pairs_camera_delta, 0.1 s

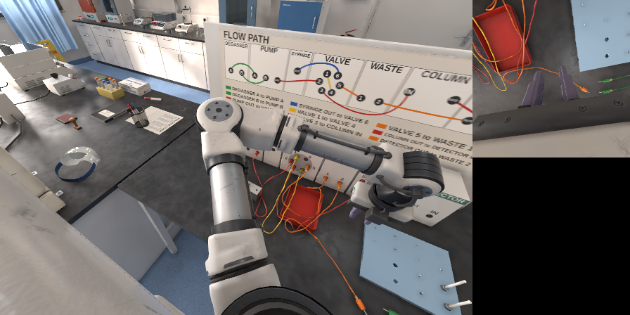R 337 160 514, 11 58 81, 87 35 -36, 26. Base. Head 30 44. Camera 665, 0 -72 -69

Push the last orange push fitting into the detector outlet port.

position x=-16 y=+20 z=-53 rotation rx=-4.5 ry=-1.9 rz=+2.0 | base forward=+0 left=+0 turn_left=+0.0
